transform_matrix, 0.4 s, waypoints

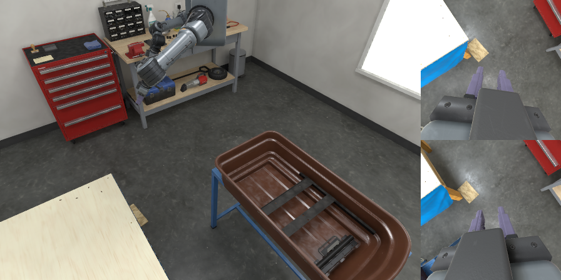R 427 -165 1168, 47 10 -88, 20 -98 0, 31. L 406 201 1146, 47 -6 -88, -13 -99 0, 33. Base. Camera -23 1527 2049, 1 -74 -68, -100 -1 0
right matrix: 0.858 0.201 0.473 0.427 0.174 -0.980 0.099 -0.165 0.483 -0.003 -0.875 1.168; gripper: 0.031
left matrix: 0.872 -0.134 0.471 0.406 -0.119 -0.991 -0.062 0.201 0.475 -0.002 -0.880 1.146; gripper: 0.033
base: 0.000 0.000 0.000

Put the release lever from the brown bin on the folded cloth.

right matrix: 0.858 0.201 0.473 0.427 0.175 -0.980 0.099 -0.166 0.484 -0.002 -0.875 1.168
left matrix: 0.871 -0.134 0.472 0.406 -0.119 -0.991 -0.063 0.201 0.476 -0.001 -0.880 1.146
base: -0.090 0.060 0.114
